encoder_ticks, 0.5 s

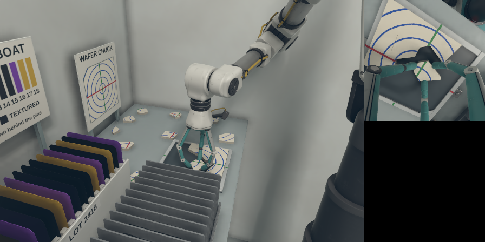R joints -30 52 -15 129 32 -81 -21, 244 -350 818, 0 0 -100, 49 87 0, 38, tips 0 -25 199, 21 12 199, -23 14 199. Torso joints 538. Base. Camera 458 304 1337, -21 -86 -47, -97 23 1
1707,2635,1876,3518,2413,1132,1804,38,0,-25,199,21,12,199,-23,14,199,538,0,0,2048

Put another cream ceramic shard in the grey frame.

1706,2633,1874,3515,2410,1135,1803,24,0,-25,198,21,12,200,-23,14,200,538,0,0,2048
